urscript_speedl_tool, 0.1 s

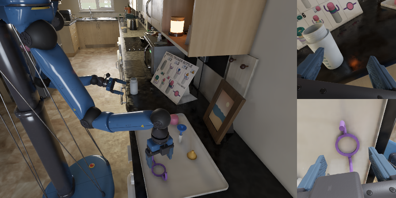R 51 605 472, 2 100 -1, -90 2 -44, 88. L -188 607 1123, 95 32 1, -14 46 -88, 88. Base. Camera 682, 0 53 85, 100 -1 0

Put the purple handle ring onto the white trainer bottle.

speedl(in_tool([0.000, 0.000, 0.000, 0.00, 0.00, 0.00]), a=5) # right
rq_move(16) # right
speedl(in_tool([-0.053, -0.081, 0.009, 0.59, 0.30, -1.18]), a=5) # left
rq_move(16) # left
set_base([0.000, 0.000, 0.00])
